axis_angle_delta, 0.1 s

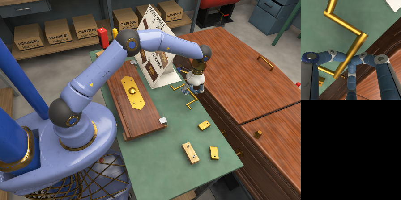R 648 39 51, 0 0 -100, 99 13 0, 8, tips 0 -20 133, 5 6 133, -5 6 133. Base. Camera 187 -467 809, 25 56 -79, 92 -38 2

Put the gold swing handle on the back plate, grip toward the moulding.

position: 0.0 0.0 0.9; gripper: 0.8; thumb: 0.0 1.9 -1.3; index: -2.1 -1.5 -2.3; middle: 2.1 -1.5 -2.3
